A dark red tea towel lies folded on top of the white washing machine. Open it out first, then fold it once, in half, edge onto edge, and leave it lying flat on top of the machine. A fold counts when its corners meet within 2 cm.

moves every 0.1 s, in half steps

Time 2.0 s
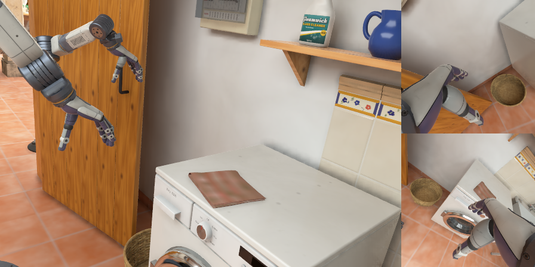C520 R434591455500600500577500563096t515488623i521606624m504606625r487607622l472604602e377480405 L434573586500600500423500436096t515512623i521394624m504394625r487393622l472396602e346556607

hold
R503498511
R507496527500498500500
R515490552500494500500
R523484577500490500500
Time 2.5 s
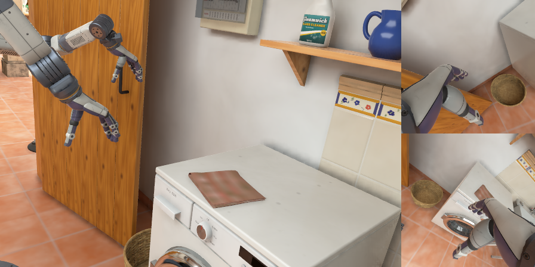C520 R436590461500600500576500565096t515488623i521606624m504606625r487607622l472604602e381479407 L434573586500600500423500436096t515512623i521394624m504394625r487393622l472396602e346556607

R526482594500488500500
R529482599500490500500
R529480599500490500500
R529480599501488498500
R528480595502488499500
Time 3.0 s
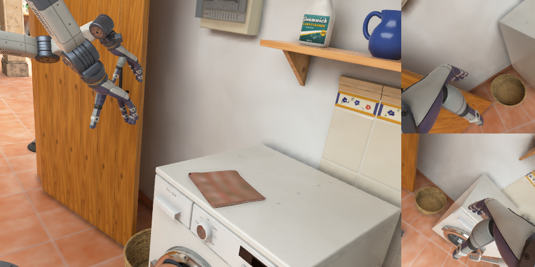C520 R444584489500600499568501573096t515488623i521606624m504606625r487607622l472604602e397474425 L434573586500600500423500436096t515512623i521394624m504394625r487393622l472396602e346556607

R525482583502492501500e534494557
R523484577502492501500e533504540
R524484581502490499500e537512531
R525482585502490499500e544522522
R521484574500492500500e545530504
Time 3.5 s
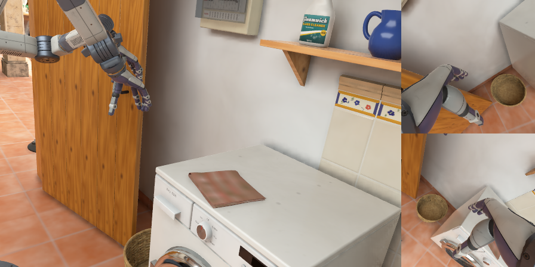C520 R450580510500600500562500579096t515488623i521606624m504606625r487607622l472604602e406475438 L434573586500600500423500436096t515512623i521394624m504394625r487393622l472396602e346556607

R516488550500494500500e538534490
R510492525e523522490
R504496507502500501500e509508496
hold
R498500499
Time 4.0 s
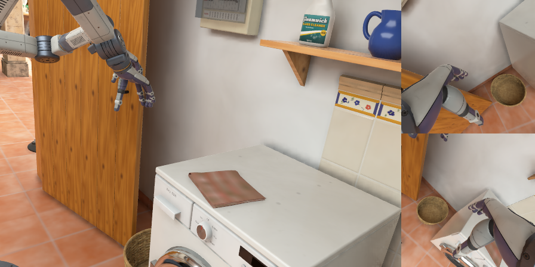C520 R452579515500600500560500580096t515488623i521606624m504606625r487607622l472604602e412480437 L434573586500600500423500437096t515512623i521394624m504394625r487393622l472396602e346555607

hold
hold
L512510509500498500500
L523522523500494500500
L540538538500492500500
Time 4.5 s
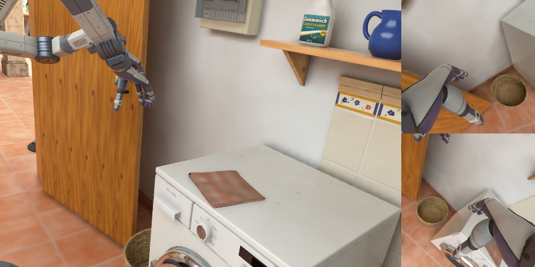C520 R452579515500600500560500580096t515488623i521606624m504606625r487607622l472604602e412479437 L436575588500600500424500435096t515512623i521394624m504394625r487393622l472396602e347556606

L551546549500490500500
L546542545500490500500
L533530532501492498500
L517514515
hold
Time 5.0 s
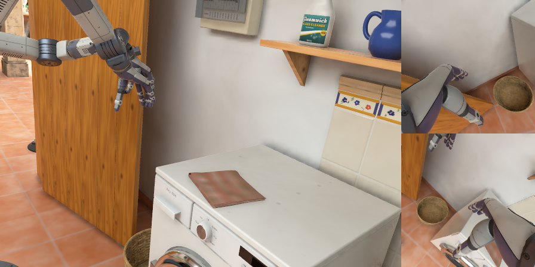C520 R452579515500600500560500580096t515488623i521606624m504606625r487607622l472604602e412479437 L446584598500600500429500430096t515512623i521394624m504394625r487393622l472396602e350558602

hold
hold
B500500499
B504500492
B511500480
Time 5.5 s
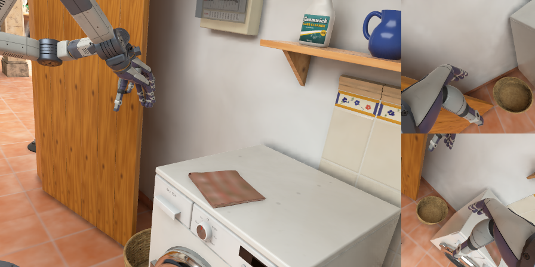C520 R452579514500600500561500579096t515488623i521606624m504606625r487607622l472604602e412479436 L447584597500600500428500431096t515512623i521394624m504394625r487393622l472396602e351558602

B520500465
B527500451
B533502439
B538504432
B541505426
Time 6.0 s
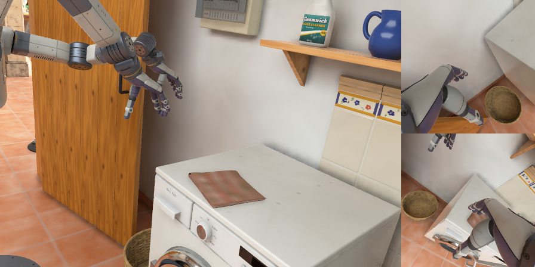C520 R467579495500600500576500564096t515488623i521606624m504606625r487607622l472604602e411479428 L479584576500600500415500447096t515512623i521394624m504394625r487393622l472396602e382558602

B541507425
B540510426
B536512431
L498500501500500500500 B532512438
B526510448
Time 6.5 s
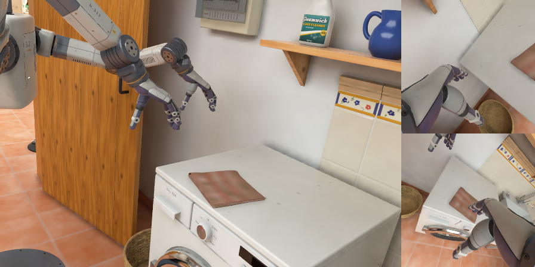C520 R476579473500600500589500545096t515488623i521606624m504606625r487607622l472604602e405479420 L507584550500600500405500469096t515512623i521394624m504394625r487393622l472396602e422558595

B519509461
B510506475
B503501489
hold
hold
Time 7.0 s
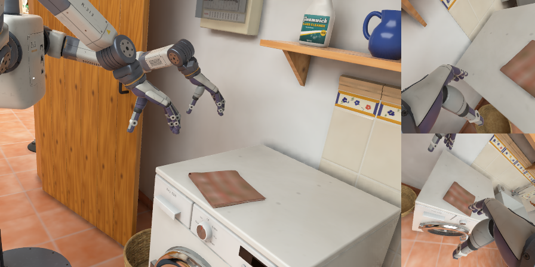C520 R476579465500600500593500537096t515488623i521606624m504606625r487607622l472604602e401479418 L513584539500600500403500477096t515512623i521394624m504394625r487393622l472396602e433558591

hold
hold
hold
R500510500e500510500 L500510500e500510500
R498526499e500526500 L499526498e500526500
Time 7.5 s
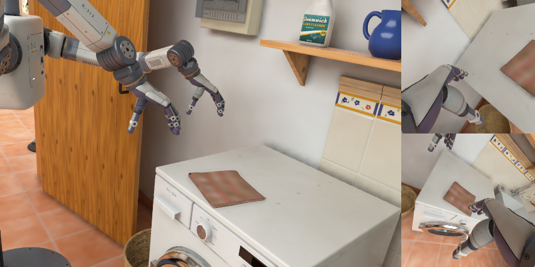C520 R476580465500600500593500537096t515488623i521606624m504606625r487607622l472604602e402480418 L513585539500600500403500476096t515512623i521394624m504394625r487393622l472396602e433558592

R500542500e501540502 L500542500e500542500
R502550501e503544505 L502550501e500548500
R502550501e503546503 L502550501e500548500
R500542500e497546497 L500542500e500542500
R498526499e493536494 L498524499e500528500
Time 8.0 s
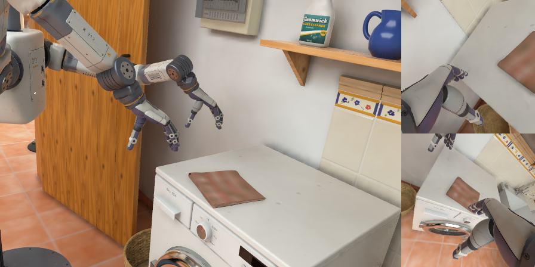C520 R476592465500600500593500537096t515488623i521606624m504606625r487607622l472604602e402491419 L513598539500600500403500476096t515512623i521394624m504394625r487393622l472396602e433570592

hold
hold
hold
hold
hold
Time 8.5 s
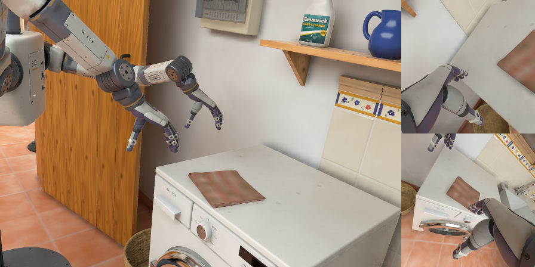C520 R476593465500600500593500537096t515488623i521606624m504606625r487607622l472604602e401493418 L513598539500600500403500476096t515512623i521394624m504394625r487393622l472396602e433571592

R516502510t500501500i500499500m500499500r500499500e516512496
R533502525i500499500m500499500r500497500l500498501e534526490
R557502542t500511503i500494502m500496501e556542492
R575504553t500503501i500497501m500496500r500496500l500497502e573552499
R585504562500498500500m500496500r500498500e581560507
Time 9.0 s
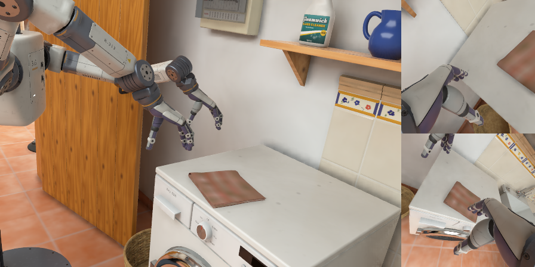C520 R489593475499600500593501538092t515494625i521601626m504602626r488603622l472602604e412501417 L513597539500600500403500476096t515512623i521394624m504394625r487393622l472396602e433571592

R583504562t500499500i500498500r500498500e577560515
R566502549t500508502i500499500e558550516
R543500532t500501500i500503499m500499500r500499500e538536512
R521500516t500509502i500502500m500497500e519518505
Rt501520502i500496501m500494500
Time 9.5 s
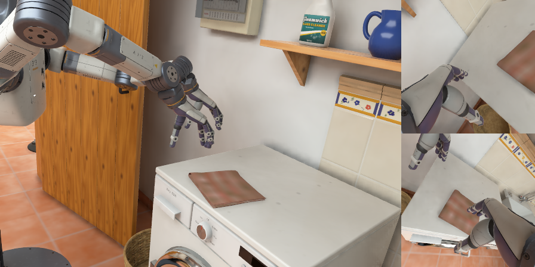C520 R502594484499600500592501538084t515499626i521597627m504599625r488601622l472601604e426512420 L513597539500600500403500476096t515512623i521394624m504394625r487393622l472396602e433571592

Rt501532501i500488502m500491500
R500500500t500490498i500504499m500502500
hold
R501498498
R500494492500502500500
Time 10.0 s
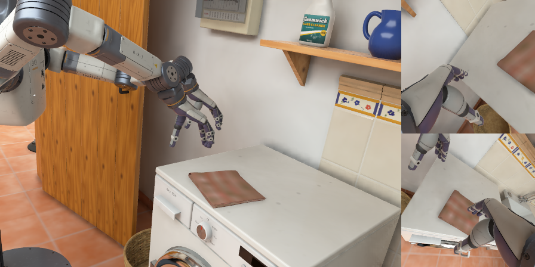C520 R502594484500600500592500538089t515496625i521599626m504600626r488601622l472601604e426512420 L513598539500600500403500476096t515512623i521394624m504394625r487393622l472396602e433571592

R500488484502506501500i500501499
R499482475502510499500
R499478465502514499500
R497472456504516499500
R497466449506518500500
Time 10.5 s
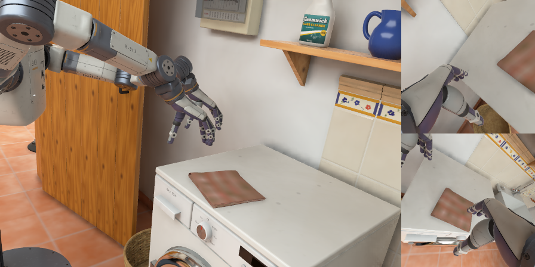C520 R502588475501600503596498528090t515493625i521596627m504600625r488601622l472601604e421511415 L513598539500600500403500476096t515512623i521394624m504394625r487393622l472396602e433571592

R492464444506522500500
R489462439508524500500
R486460436510526501500e450498462
R480460435512528501500e446500461
R475460433516530502500e442508455
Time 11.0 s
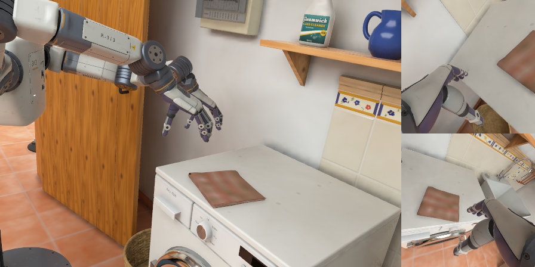C520 R498577459502599512600497504090t515493625i521596627m504600625r488601622l472601604e408511405 L513598539500600500403500476096t515512623i521394624m504394625r487393622l472396602e433571592

R471464432520530503500
R469472430525534507500
R467488429533536509500
R470508434542538513500
R474530443547536519500
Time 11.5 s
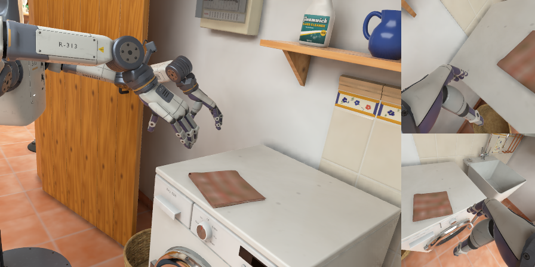C520 R490573444503593537597506476090t515493625i521596627m504600625r488601622l472601604e393523390 L513598539500600500403500476096t515512623i521394624m504394625r487393622l472396602e433571592

R480544453550534522500
R480552466554530523500e470600465
R480558480555526525500
R486564490552520522500
R497568497541512517500e493616494 Le501500498
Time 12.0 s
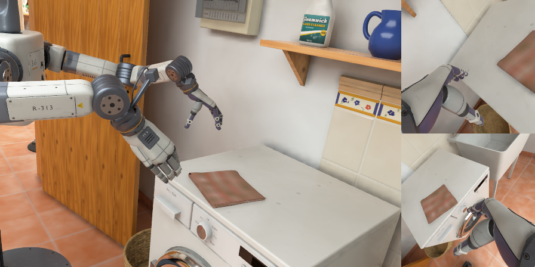C520 R485588438501563578582544464090t515493625i521596627m504600625r488601622l472601604e386551382 L513598539500600500403500476096t515512623i521394624m504394625r487393622l472396602e433571592

R506568508528502510500e505602503
R516564525518494503500e521596514
R520562541512488501500e534588521
R525554563511484499500e546582531
R528550582507480498500e556572538
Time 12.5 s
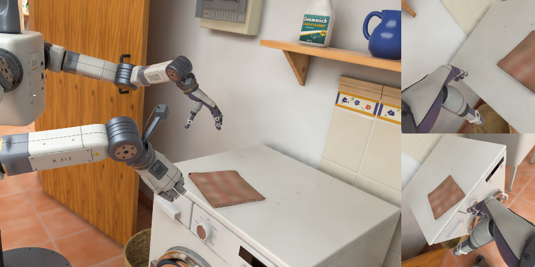C520 R489603448492550586584551479090t515493625i521596627m504600625r488601622l472601604e392576386 L513597539500600500403500476096t515512623i521394624m504394625r487393622l472396602e433571592

R529540599505476495500e567560545
R528530613503470495500e575548551
R525520623500468494500e580536557
R522510624496468491500e581522559
R519502623491468487500e581510561 L500500500
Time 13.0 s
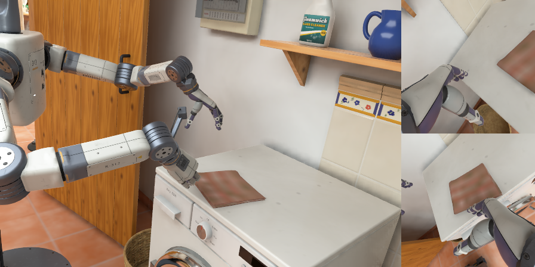C520 R496609479471551581589545504090t515493625i521596627m504600625r488601622l472601604e412588400 L513598539500600500403500476096t515512623i521394624m504394625r487393622l472396602e433571592

R517496612486466484500e579496561
R521492591479468478500e571478552
R526490563472472472500e559464541
R532490534465476468500e549458532
R538488512464476465500e541454525
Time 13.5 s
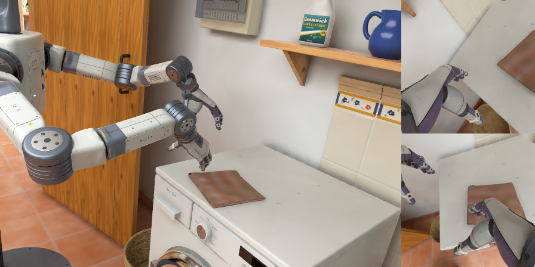C520 R502608496466575556594527520090t515493625i521596627m504600625r488601622l472601604e429582413 L513598539500600500403500476096t515512623i521394624m504394625r487393622l472396602e433571592

R541486501464478465500e532452519
R541484493463480467500e527450516
R540480488465482470500e523452514
R537478487467484470500e521454514
R535476485470488473500e517462513
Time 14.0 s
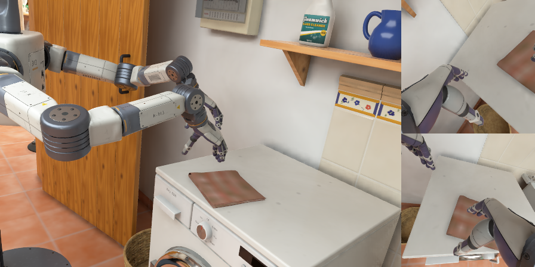C520 R513604492484596524595508531090t515493625i521596627m504600625r488601622l472601604e437570418 L513598539500600500403500476096t515512623i521394624m504394625r487393622l472396602e433571592

R531476484473488478500e512464509
R529476485474490481500e510466509
R524478488477492484500e508472508
R520480489483494487500e508476508
R515484490486496490500e503478503
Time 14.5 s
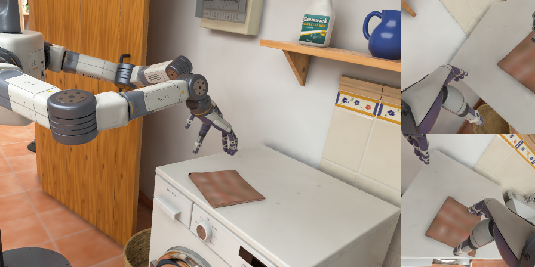C520 R521598488497600504593501537090t515493625i521597627m504600625r488601622l472601604e440562420 L513598539500600500403500476096t515512623i521394624m504394625r487393622l472396602e433571592

R510490492489496493500
R505494495
R502498499
hold
hold
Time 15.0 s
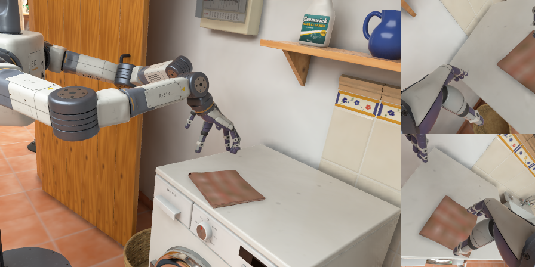C520 R522597487499600500592500538090t515493625i521597627m504600625r488601622l472601604e440560421 L513598539500600500403500476096t515512623i521394624m504394625r487393622l472396602e433571592

R504510501t500501500m500499500r500499500l500499501
R508522500t500505501r500497500l500497501
R516538502499500498500t500520503i500497501m500495500
R522552504t500503500i500503499r500496500l500498501
R524562504r500497500
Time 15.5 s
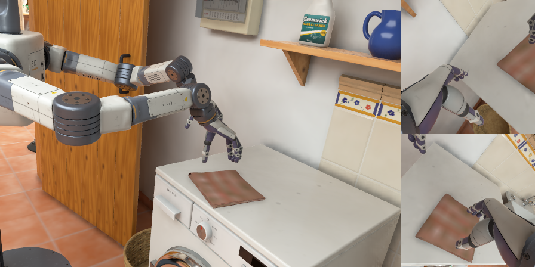C520 R526606487500600500592500538077t515504626i521596627m504596625r488597622l473595607e441563423 L513598539500600500403500476096t515512623i521394624m504394625r487393622l472396602e433571592

R524558502t500493498i500503498m500498500r500497500l500501500
R518544503t500498499i500499499
R512530501i500497499
R506512502t500501500i500499500m500499500
R500504500t500512501i500495501m500496500
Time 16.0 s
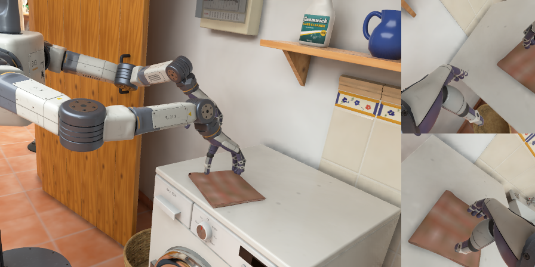C520 R529615488500600500592500538080t515500625i521596625m504594625r488595622l473596607e442568426 L513598539500600500403500476096t515512623i521394624m504394625r487393622l472396602e433571592

Rt500499500i500499500m500500499
Rt500507501i500494501m500498500
R500502500t500494499i500501499m500502500 L499500502t500499500i500501500r500501500l500501500
R500506500 L498500508t500494502i500503501m500502500
R498514501 L495498517500498500500t500497501i500503501m500504500r500504500l500502501
